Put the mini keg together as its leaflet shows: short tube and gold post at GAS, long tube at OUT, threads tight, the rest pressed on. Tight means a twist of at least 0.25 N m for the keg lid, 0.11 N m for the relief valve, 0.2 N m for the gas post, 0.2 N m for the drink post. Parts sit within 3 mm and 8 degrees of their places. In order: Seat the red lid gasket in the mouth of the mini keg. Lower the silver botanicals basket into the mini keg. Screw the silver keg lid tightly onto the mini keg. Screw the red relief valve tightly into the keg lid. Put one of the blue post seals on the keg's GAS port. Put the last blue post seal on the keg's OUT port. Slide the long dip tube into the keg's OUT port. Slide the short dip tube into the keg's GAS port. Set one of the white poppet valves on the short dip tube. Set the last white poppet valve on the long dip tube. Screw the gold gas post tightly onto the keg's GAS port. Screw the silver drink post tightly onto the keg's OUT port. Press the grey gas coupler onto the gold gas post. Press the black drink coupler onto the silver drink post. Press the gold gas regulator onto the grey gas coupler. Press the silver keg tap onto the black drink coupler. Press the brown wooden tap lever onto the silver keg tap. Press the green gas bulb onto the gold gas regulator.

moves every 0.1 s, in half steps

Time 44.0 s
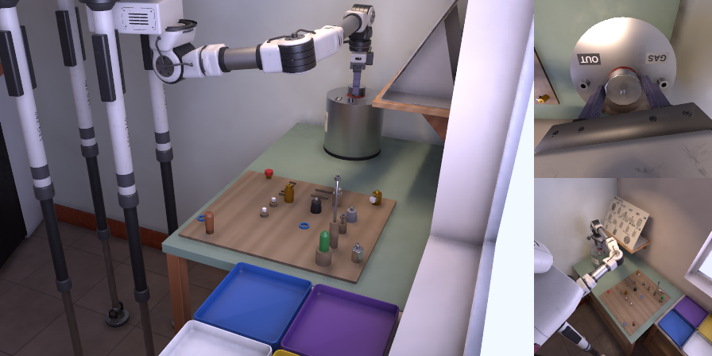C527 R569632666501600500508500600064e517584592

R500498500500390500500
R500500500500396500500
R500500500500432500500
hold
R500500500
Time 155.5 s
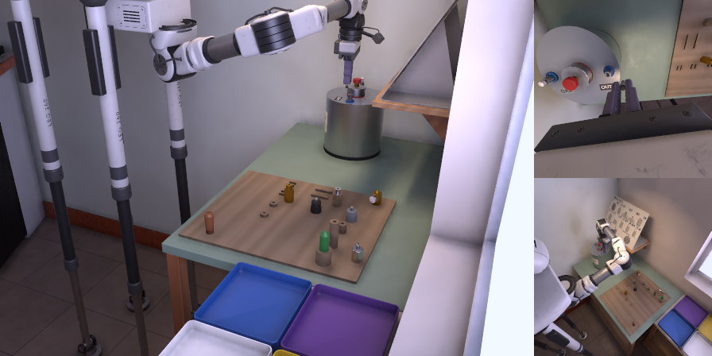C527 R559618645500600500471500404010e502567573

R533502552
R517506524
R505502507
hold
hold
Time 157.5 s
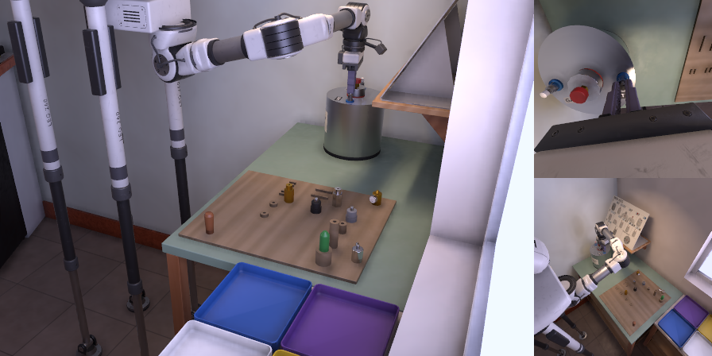C527 R562628650500600500471500404010e507571578

hold
R500500500500500500514
R500500500500500500511
hold
hold
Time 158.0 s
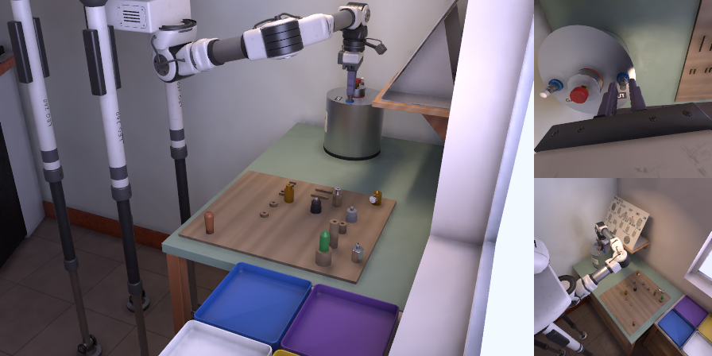C527 R562628650500600500471500404021e507571578

hold
hold
hold
hold
R500488500
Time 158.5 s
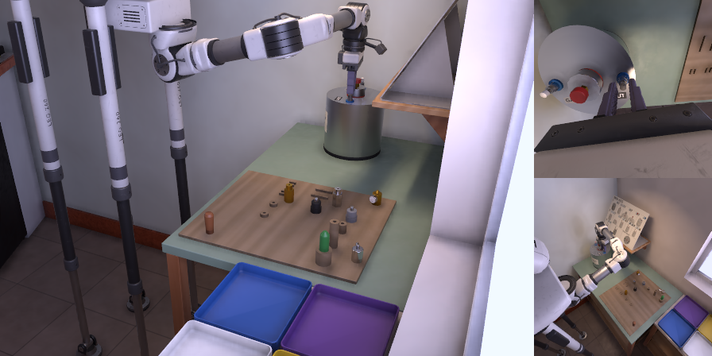C527 R562628650500600500471500404021e507571578

R497474496500500500523
R485462477500496500500
R471464450500494500500
R457486428500490500500e453500433
R450514416500486500500
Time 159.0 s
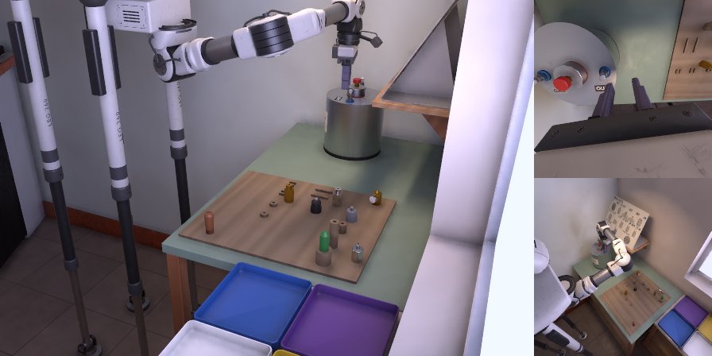C527 R555622639501600500476500403039e501568571

R447536412500482500500
R446542414500482500500
R447544416500480500500
R447546416499480502500
R447548416499480502500
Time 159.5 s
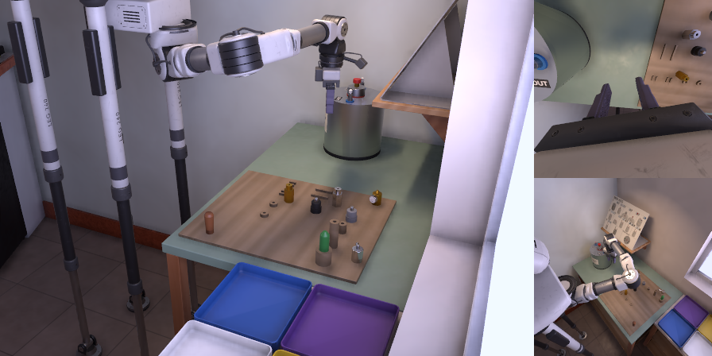C527 R541633617501600500493500400044e483574551

R447548416499480502500
R449548417500478500500
R449550417500478500500
R449550417499480502500e411538454
R448550415499482502500
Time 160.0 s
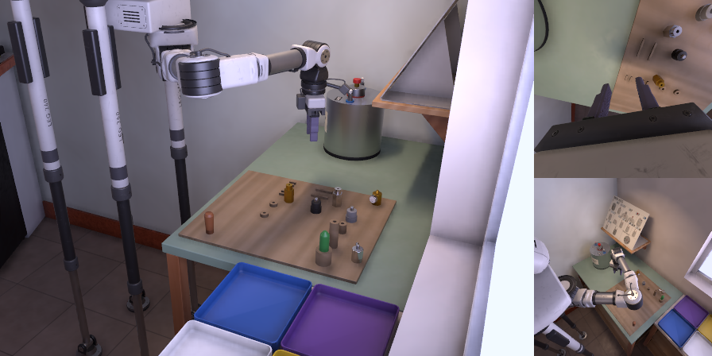C527 R528646596500600500512500401044e461583539

R450550416500482500500
R450548416500482500500
R449548417500484500500
R454548422499488502500
R465546439500492500500
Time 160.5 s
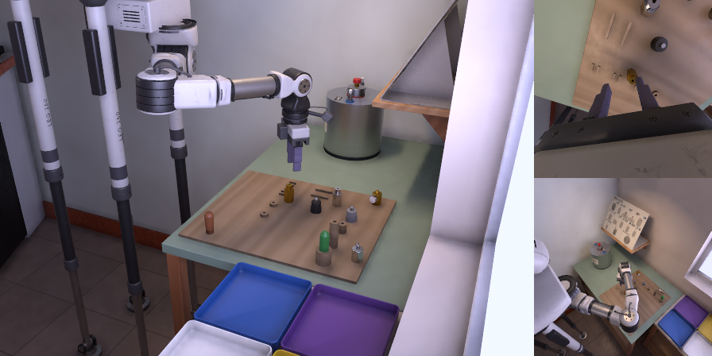C527 R515658576500600500525500403044e437590533

R477538460
R489522481
R496508494
hold
hold
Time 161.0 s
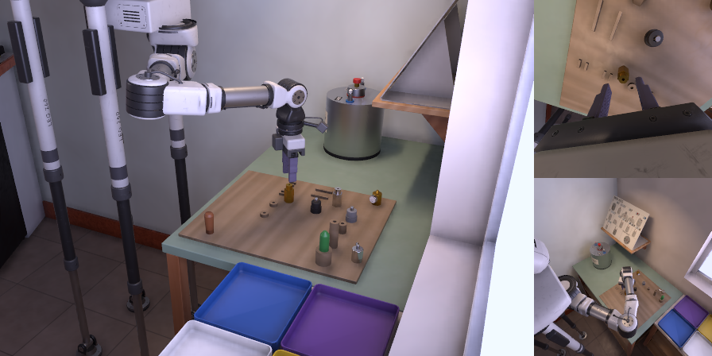C527 R513662572501600500526500403044e431593533

R500520500
R500542500
R500554500
R500552500
R500542500
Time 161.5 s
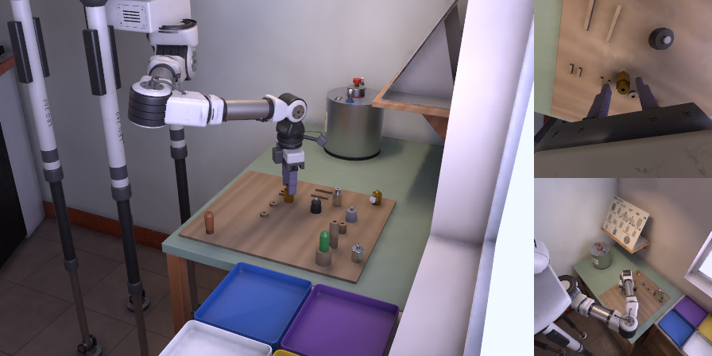C527 R512673572500600500526500403044e432597533

R500528500
R500516500e504514502
R500512500e504512502
Re502506501
hold
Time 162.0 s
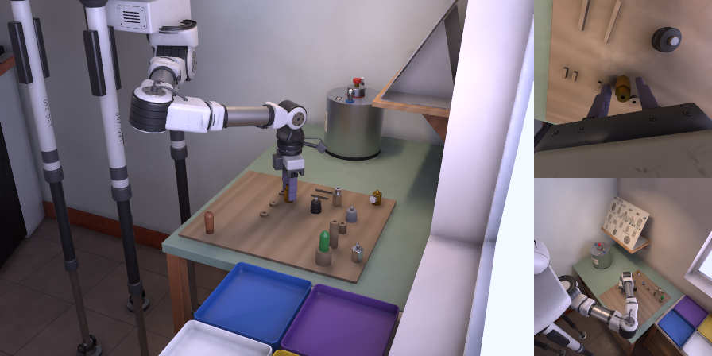C527 R513677572501600500526500403044e433600533

hold
R500500500498500499468
hold
hold
hold
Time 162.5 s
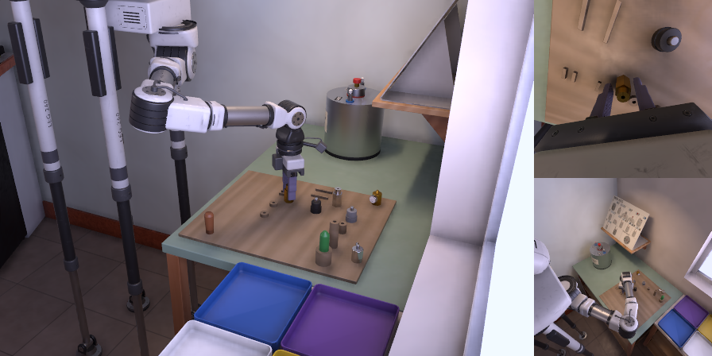C527 R513677572501600499526499403030e433600533

hold
hold
hold
hold
R504476506
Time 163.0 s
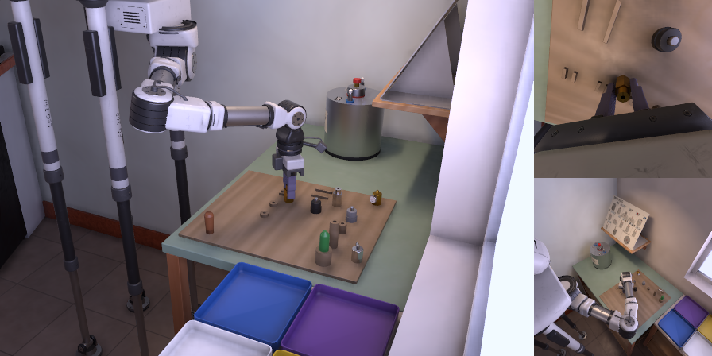C527 R513676572501600500526499403025e433600533

R508448515500494500500
R522424533500474500500
R533414552499454502500
R540412564499436502500
R542414569502428501500e575466514
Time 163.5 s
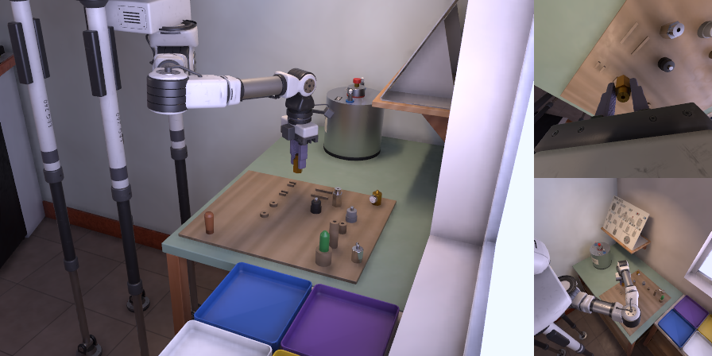C527 R520656584500600499558499419025e443590534

R545416573502422501500e580472519
R546420576500416500500
R546426580500412500500
R547430581500410500500
R547434583500408500500
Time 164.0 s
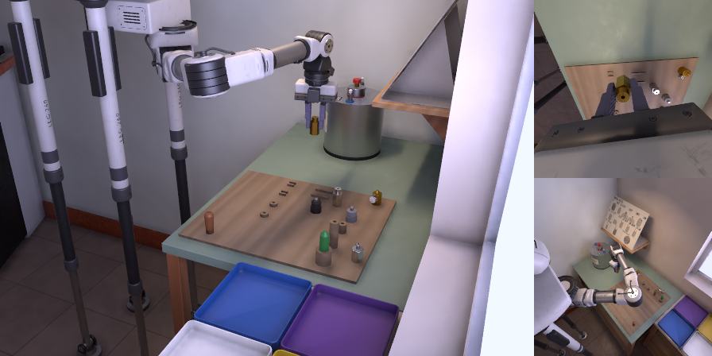C527 R532637603500600499598499482025e465583540

R545438582502408501500
R544442584502408501500
R546446584501408498500
R547448587501408498500
R547450587500408500500
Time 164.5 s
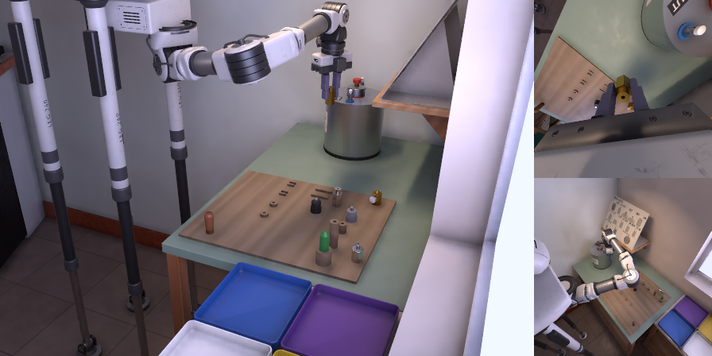C527 R544622625500600500580500560025e487579553

R546454589500406500500e569464573
R547456590501406498500e563462577
R550456593501408498500
R551460596500408500500
R552466599500410500500
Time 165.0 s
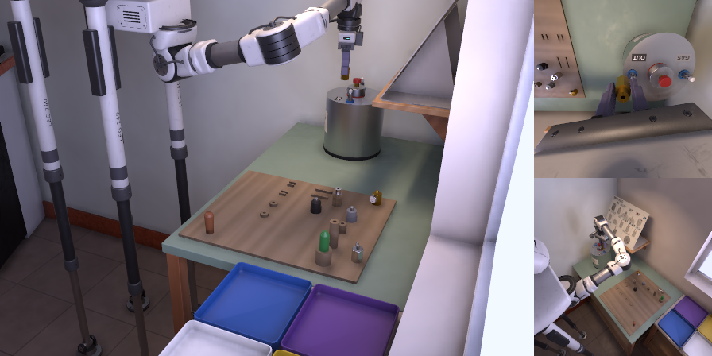C527 R558611648500600500510500599025e505573574

R551470601501414498500
R552476603501420498500
R555486602501426498500
R556506600499434497500
R553524592499446497500
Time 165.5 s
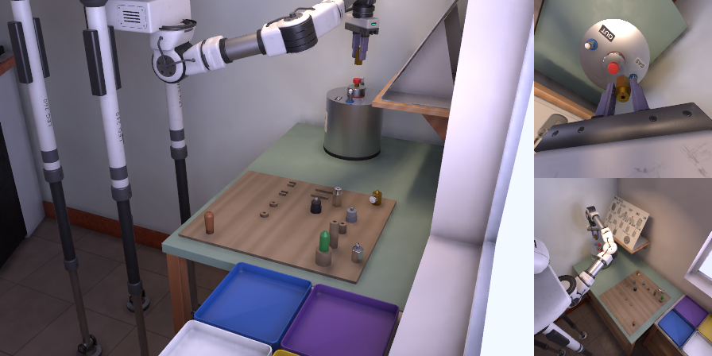C527 R572608674500600500447500585024e518573603

R540538568501468498500
R525544541501488498500
R513530515
hold
hold
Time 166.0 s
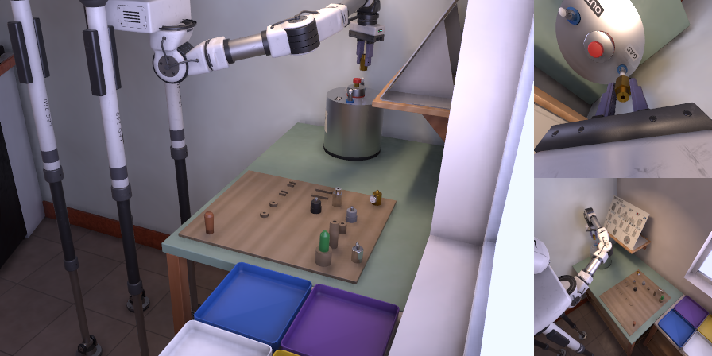C527 R577614682501600500439500579025e521577614

hold
R500518500
R500536500
R501548498
R500544500
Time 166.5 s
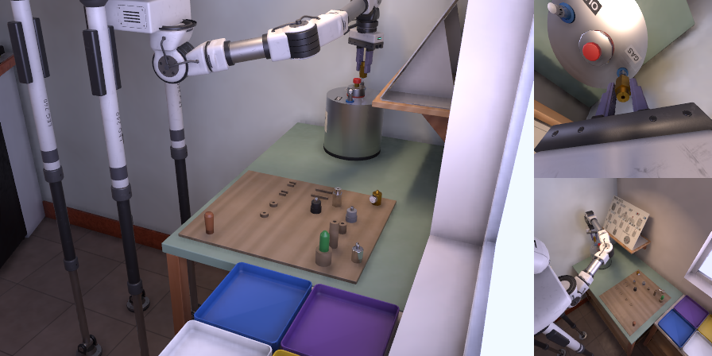C527 R577621682501600500439500579025e521580613

R498534499
R500522500
R501512498
R500508500
hold
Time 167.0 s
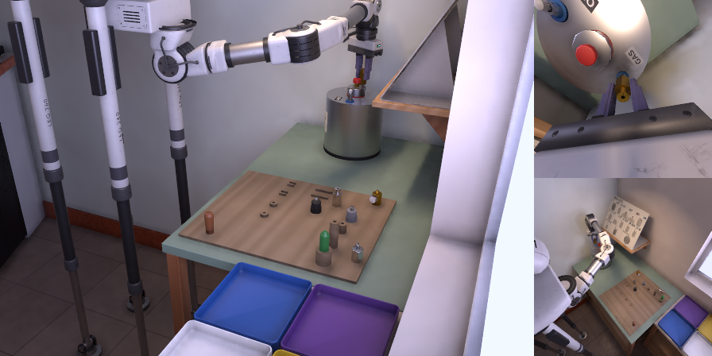C527 R577626682501600500439500580025e521583611

hold
hold
R500506500
R500514500
R501514498
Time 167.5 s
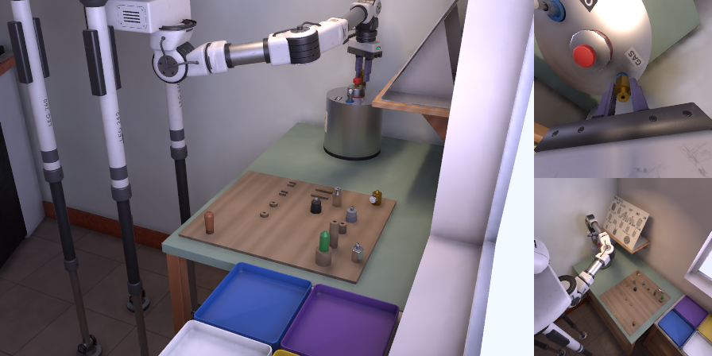C527 R577628682501600500439500580025e521583611

R500510500
R500504500
R500504500
hold
hold
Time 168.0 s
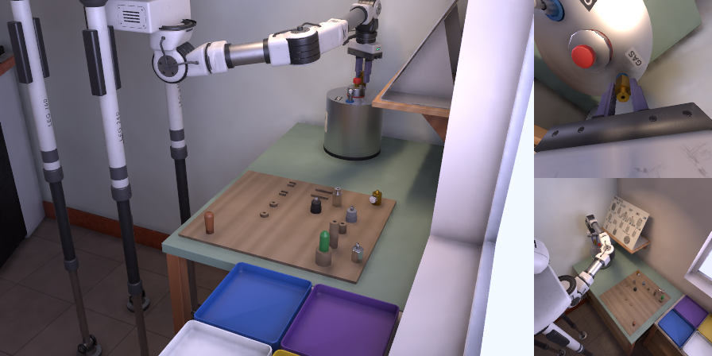C527 R577628682501600500439500579024e522584611

R500504500500544500500
R500504500500590500500
R500504500500614500500
R500504500500616500500
R500504500500616500500
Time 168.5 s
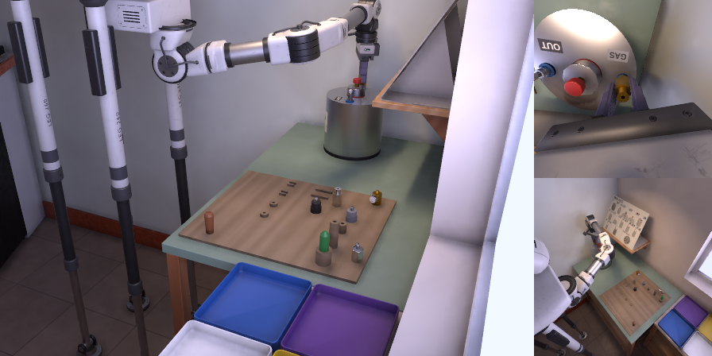C527 R577629682501600500515500599024e521583611

R501504498500616500500
R501504498500616500500
R501504498500616500500
R501504498500616500500
R501504498500616500500
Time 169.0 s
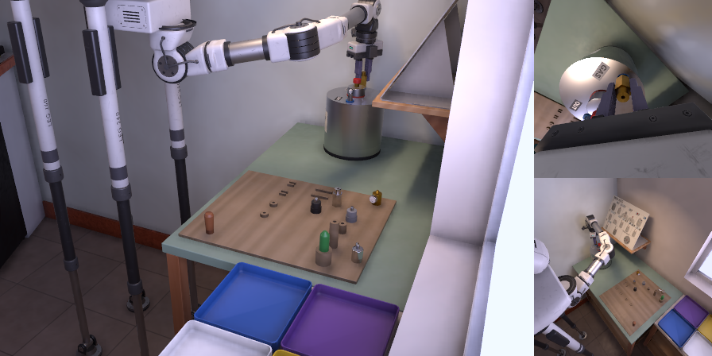C527 R577629682501600500592499540024e521581611

R501504498500616500500
R501502498500616500500
R501502498500616500500
R501502498500616500500
R501502498499616502500
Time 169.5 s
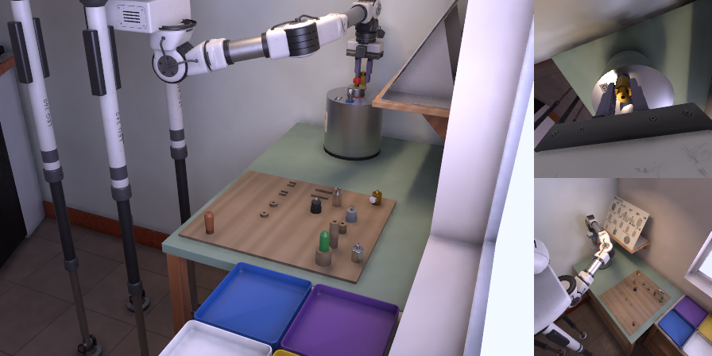C527 R577629682501600500582499443024e521579611

R501502498499616502500e498500499
R499502497500614500500
R499502497500614500500
R499502497500614500500
R500500500500614500500
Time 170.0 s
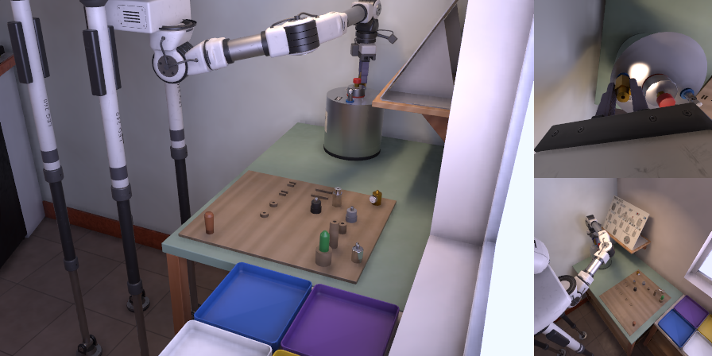C527 R577629682501600500495500400024e520577611

R500500500500614500500
R498500499500616500500
R498500499500616500500
R500500500500614500500
R500500500500614500500
